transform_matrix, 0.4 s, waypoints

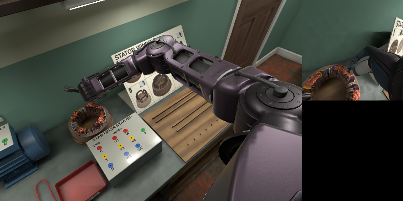R 626 -285 131, 37 10 -93, 25 -97 0, 0, tips 12 30 105, 13 49 106, 6 37 63, -8 34 55, -18 33 50. Base. Camera 161 58 674, 32 -59 -74, -90 -43 -4
matrix: 0.896 0.253 0.365 0.626 0.233 -0.968 0.098 -0.285 0.378 -0.003 -0.926 0.131; gripper: 0.000; thumb: 0.012 0.030 0.105; index: 0.013 0.049 0.106; middle: 0.006 0.037 0.063; ring: -0.008 0.034 0.055; little: -0.018 0.033 0.050
base: 0.000 0.000 0.000

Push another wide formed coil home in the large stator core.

matrix: 0.774 0.604 0.190 0.490 0.589 -0.797 0.132 -0.362 0.232 0.010 -0.973 0.156; gripper: 0.019; thumb: 0.012 0.017 0.105; index: 0.013 0.061 0.106; middle: 0.005 0.037 0.063; ring: -0.009 0.034 0.055; little: -0.018 0.033 0.051
